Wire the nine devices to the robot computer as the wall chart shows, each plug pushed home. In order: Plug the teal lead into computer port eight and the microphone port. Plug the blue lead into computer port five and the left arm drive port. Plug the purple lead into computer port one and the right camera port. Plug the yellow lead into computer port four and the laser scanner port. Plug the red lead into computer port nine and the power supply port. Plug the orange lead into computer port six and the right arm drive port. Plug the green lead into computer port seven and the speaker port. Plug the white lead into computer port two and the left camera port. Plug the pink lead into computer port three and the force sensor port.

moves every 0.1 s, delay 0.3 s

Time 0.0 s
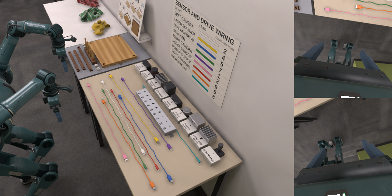C545 R390726453500600500535500406110e346684394 L378720541499600500536500407110e312679572

hold
R500498500 L500498500
R500494500e500494500 L500494500e500494500
R500488500e500487500 L500488500e500487500
R500482500e500481500 L500482500e500481500
R500477500e500479500 L500477500e500479500
R500472500e499476501 L500472500e500477498
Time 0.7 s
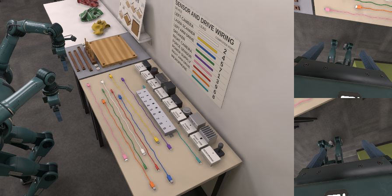C545 R390722453500600500535500406110e346682394 L378716541499600500536500407110e312676572

R500473500e499477501 L500474500e500478498
R500478500e500478500 L500478500e500479500
R500480500e500479500 L500480500e500479501
R500480500e500479500 L500479500e500479500
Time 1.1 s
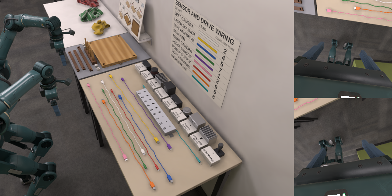C545 R390712452500600500535500406110e345672395 L378707541499600500536500407110e312667571

R500479500e500479500 L500479500e500479500
R500479500e500479500 L500479500e500479500
R500479500e500479500 L500479500e500479500
R500480500e500479500 L500480500e500479501
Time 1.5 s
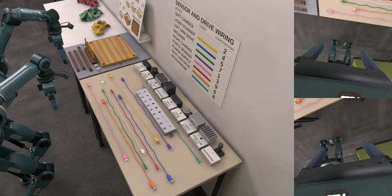C545 R390704453500600500535500406110e345664395 L378698541499600500536500407110e312659571

R500480500e500479500 L500480500e500479501
R500479500e500479500 L500479500e500478500
R500478500e500479500 L500478500e500478500
R500479500e500479500 L500479500e500478500
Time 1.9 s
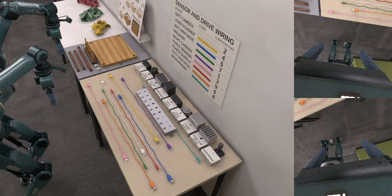C545 R390695453500600500535500406110e345655395 L378689541499600500536500407110e312650572

R500479500e500479500 L500479500e500479500
R500479500e500479500 L500479500e500479500
R500482500e501480499 L500482500e500479501
R500488500e501483498 L500488500e500482502
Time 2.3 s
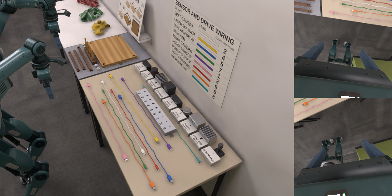C545 R390686453500600500535500406110e346646395 L378680541499600500536500407110e312641571

R500495500 L500495500e500490502
hold
hold
L500499500
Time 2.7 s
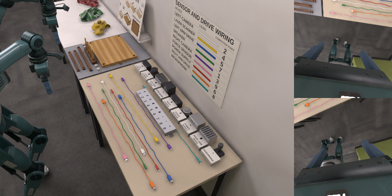C545 R390681453500600500535500406110e346639394 L378675541499600500536500407110e312634572

hold
hold
B502498500
B506495501
B512491502
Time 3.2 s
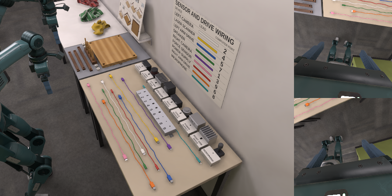C545 R390681453500600500535500406110e346639394 L378675541499600500536500407110e312634572

B519486503
B524482504
B529478505
B534474505
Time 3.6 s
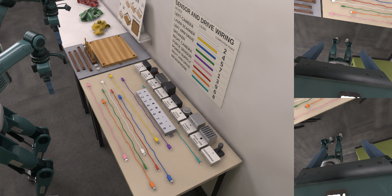C545 R397680451500600500535500407110e351639393 L385675539500600500537500407110e317634571

B538471506
B542468507
B545466507
B548464508
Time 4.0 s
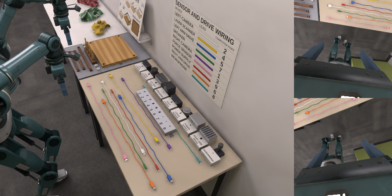C545 R415681448500600500537500407110e369639389 L401675536500600500538500408110e332634566

B550462508
B551461508
B552460508
B552461509
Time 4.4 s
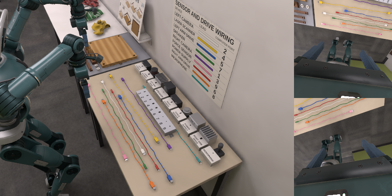C545 R437681445500600500539500408110e395639385 L421675532499600500540500408110e354634561

B551461509
B550462508
B548463507
B546465507
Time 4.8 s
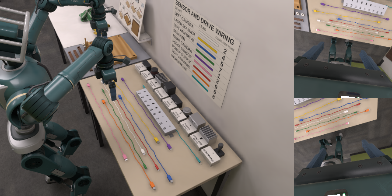C545 R464681441500600500541500409110e423639380 L446675528499600500542500409110e378634555

B542468507
B539470507
B535473506
B531477505
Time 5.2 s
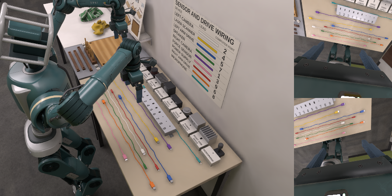C545 R489681438500600500543500410110e449639376 L469675525499600500544500410110e400634550

B525481504
B520485503
B514489502
B508494501
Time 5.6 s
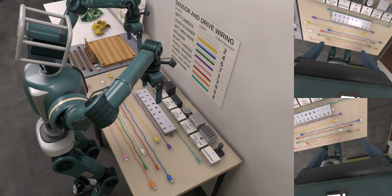C545 R505681437500600500544500410110e466639374 L484675523499600500545500411110e415634548

hold
hold
hold
hold
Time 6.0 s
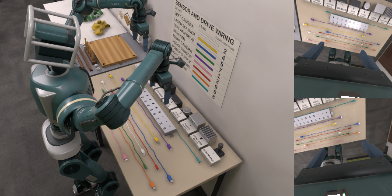C545 R510681436500600500545500411110e472639373 L489675522499600500546500411110e419634547

hold
hold
L501501498499500500500
L503503494497500499500
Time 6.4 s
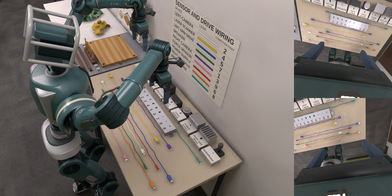C545 R510681436500600500545500411110e471639373 L488675522499600500546500411110e419634547

L505506488494500498500
L507508483490500498500
L510509477487499498500
L512509471484498497500
L513508465481497497500
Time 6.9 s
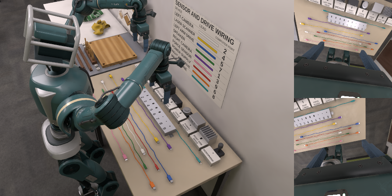C545 R510681436500600500545500411110e472639373 L490677519501600494546494411110e420636548

L513506460477496497500e508513510
L514503456474495498500
L514498454471493499500
L515492453468490500500
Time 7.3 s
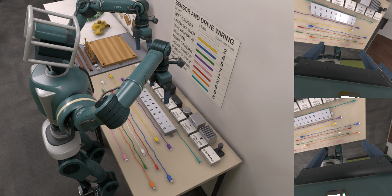C545 R510681436500600500545500411110e472639373 L495680506505595470548471417110e424641552

L515484455465488502500
L516477458462486505500
L518470465460484509500
L522464475459482512500
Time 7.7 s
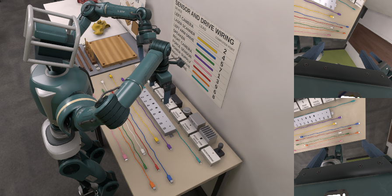C545 R510681436500600500545500411110e472639373 L501679487512575435556441442110e429649557

L525461487458481515500
L529461500456479518500
L533464514454478522500
L537471528455478526500
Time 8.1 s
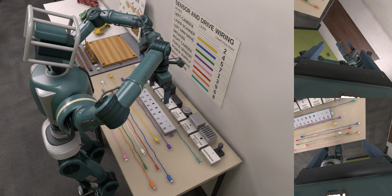C545 R510681436500600500545500411110e472639373 L509666474524532408573431495110e432662563

L539482541455478529500
L540495550455478532500
L539511556457479535500
L537527557459480537500
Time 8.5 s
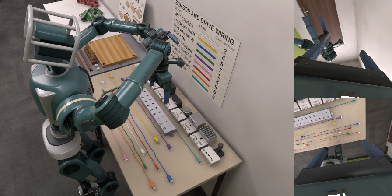C545 R510681436500600500545500411110e472639373 L525652483554482418580483557110e434677568

L531542553463481538500e496531506
L524555548466481539500
L516568541469482541500
L510579535472482542500e497521501
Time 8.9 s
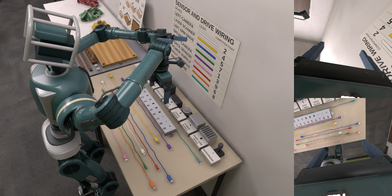C545 R510681436500600500545500411110e472639373 L540661506585481452550558565110e432691572

L503589528478481542500
L497600524484480543500
L490606525491478544500e508504492
L482606529498477543500e511497490
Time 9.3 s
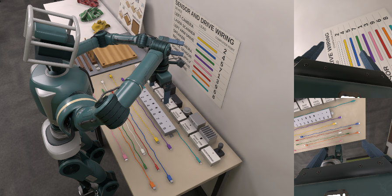C545 R510681436500600500545500411110e472639373 L545688520595515474497591542110e431700572

L472599535504475541500e513495488
L464585539508474538500e513494487
L458568541511475534500e513494487
L455553542512475531500e512495487
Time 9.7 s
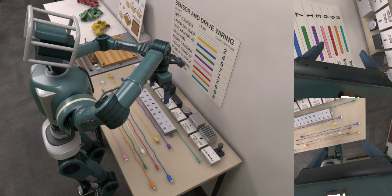C545 R510681436500600500545500411110e472639373 L538736533569573502428567518110e435701569

L455537541513476527500e509495489
L456525538514477523500e509495489
L459515533514479520500e509496489
L462507529513481518500e508496490
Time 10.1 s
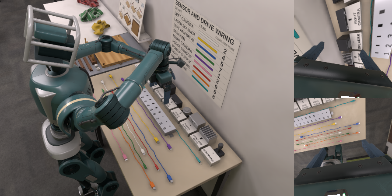C545 R510681436500600500545500411110e472639373 L520760550524591533404528494110e439699564

L468501524512483515500e505498492
L473498521511486512500e505497493
L478496516510489509500e505498494
L482495513508491507500e503497496
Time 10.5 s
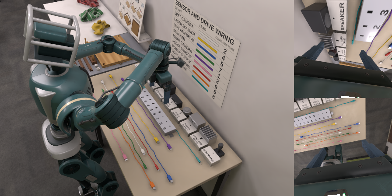C545 R510681436500600500545500411110e472639373 L506764562493587550404508472110e442698560

L487496508506493505500e503497496
L492497505504495503500e501499498
L497498502502498502500e501500498
hold
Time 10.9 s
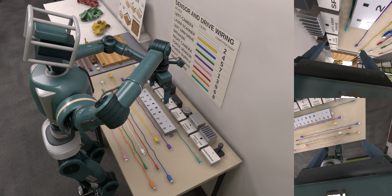C545 R510680436500600500545500411110e472639373 L497763568474578557409501458110e444697559

hold
L500501500
hold
hold
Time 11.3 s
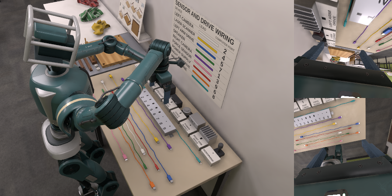C545 R510681436500600500545500411110e472639373 L495762569471575559411500455110e444697558

hold
R500500500501501500500
R501501500503502501500
R502502501505504501500e498502495
R504503501507507502500
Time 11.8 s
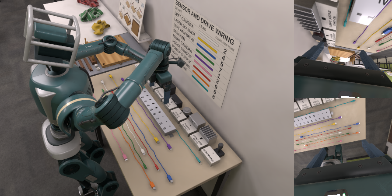C545 R510681436500600501544501410110e472639373 L495762569471575559410500456110e444697558

R504503502510509503500e496504491
R506503502513511504500e494506488
R508503503516514504500e493508486
R510502504518517505500e494511483
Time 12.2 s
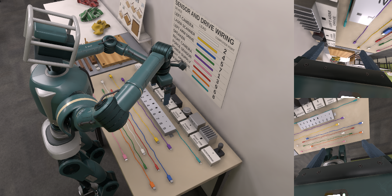C545 R511682437497599513534513407110e471641370 L495762569471575559410500456110e444697558

R512501504520519506500e494513482
R515500504523521508500e493515480
R519499504525523510500e493518479
R523497503527525511500e494520480
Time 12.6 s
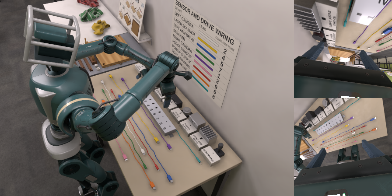C545 R515683438496593536513536408110e468645364 L495762569471575559410500456110e444697558

R527496501529527513500e494524479
R531495498531529515500e494527479
R536495495532531518500e495529480
R540498491532531520500e497531482
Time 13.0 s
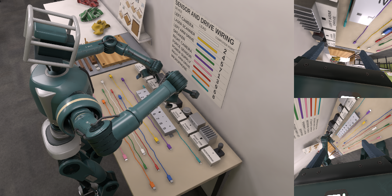C545 R524682440501572569475567430110e466653355 L495763569471575559410500456110e444697558

R544502486533532523500e499533484
R547508482534532526500e500536486
R549517480534532529500e502536489
R550528478533532531500e505536493
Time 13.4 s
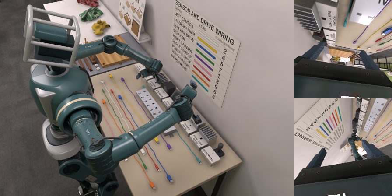C545 R540681436522537590433573486110e464666348 L495762569471575559410500456110e444697558

R548540478532531533500e507536496
R544553481531531536500e510538499
R538565486529530538500e512536503
R530576493526528539500e515537506
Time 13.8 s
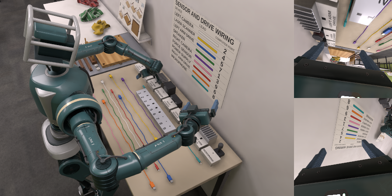C545 R561691428552510585417529548110e466681345 L495762569471575559410500456110e444697558

R521587500523527541500e518536510
R514585511521526541500e523534517
R510573527518523538500e529533525
R506559543515519534500e533531532
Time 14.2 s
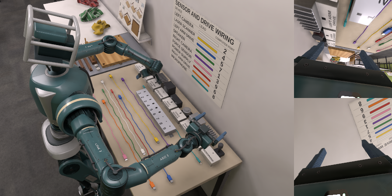C545 R574722425575519563446462575110e472697347 L495762569471575559410500456110e444697558

R503542553510515529500e536522538
R499535553505513528500e536514542
R493540545498513529500e534507544
R487546527492515528500e529500541
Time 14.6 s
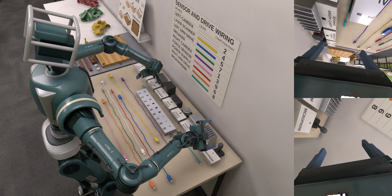C545 R578749444574548548500429571110e485709360 L495762569471575559410500456110e444697558

R484546510487518525500e524495537
R483539496483519522500e521492536
R483530488481519519500e518489534
R485519484481519515500e515487531
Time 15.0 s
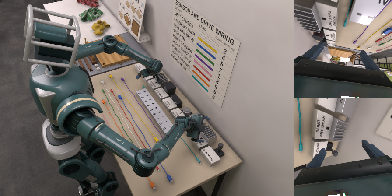C545 R573765454560574529537442573110e498710377 L495763569471575559410500456110e444697558

R487509481481518511500e513485529
R489500480481517507500e512484529
R491493479481516505500e509484526
R492488480482515503500e507486524
